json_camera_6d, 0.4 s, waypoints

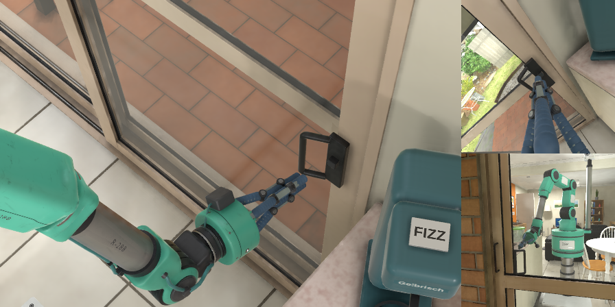R 119 50 1358, 75 -47 48, 66 60 -44, 2. Camera 2204, -5 -50 -86
{"arm": {"position": [0.119, 0.050, 1.358], "rotation": [0.080, -0.646, -0.759, 0.661, 0.604, -0.444], "gripper": 0.002}}

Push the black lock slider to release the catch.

{"arm": {"position": [0.142, 0.042, 1.381], "rotation": [-0.044, -0.511, -0.858, 0.737, 0.563, -0.374], "gripper": 0.000}}
